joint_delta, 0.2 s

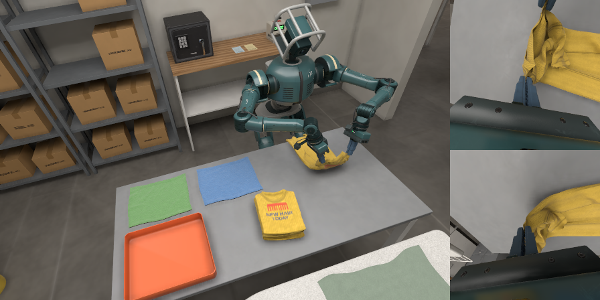R joints 90 34 -87 95 -91 71 -31, 522 -67 920, 19 31 -93, -98 0 -20, 4. L joints 85 36 -82 97 -96 74 -28, 519 83 917, 22 -30 -93, -98 -6 -21, 2. Torso joints 325. Base. Camera 1247 -665 1818, -72 14 -68, 27 96 -9

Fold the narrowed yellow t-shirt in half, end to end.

R500501500503499500502496 L500501500503499500502498 B498500500
